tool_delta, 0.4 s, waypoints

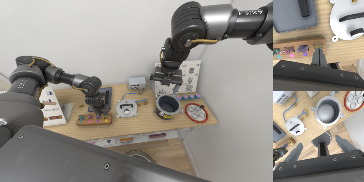R 133 356 308, 0 100 0, 97 0 -25, 110. L -229 615 299, 0 100 5, 96 2 -28, 1. Base. Camera 1490, 0 77 64, 100 0 0

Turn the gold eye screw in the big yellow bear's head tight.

R500500500500500500500 L500500500500500583499 B500500500
